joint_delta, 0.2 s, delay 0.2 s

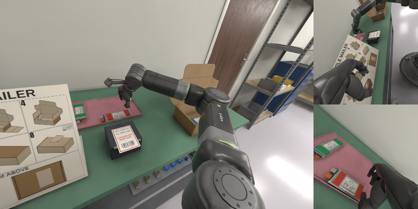R joints 102 80 -85 102 63 -73 51, 522 -488 75, 0 0 -100, 89 -46 0, 30, tips 15 15 107, 16 79 108, 6 43 75, -10 40 66, -22 39 60. L joints 116 34 -67 97 112 -92 -3, 430 77 264, -5 17 -98, -25 95 17, 41, tips 15 -19 124, 24 -75 125, 7 -75 125, -10 -40 66, -21 -39 59. Torso joints 179. Base. Head -58 28. Camera 127 -79 460, 37 -75 -55, -84 -52 14

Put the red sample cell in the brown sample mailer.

R443521477503469575522499t500500500i500500500m500500500r500500500l501500500 L500500500500500500500499t500500500i500500500m500500500r500500500l500500500 B500500500
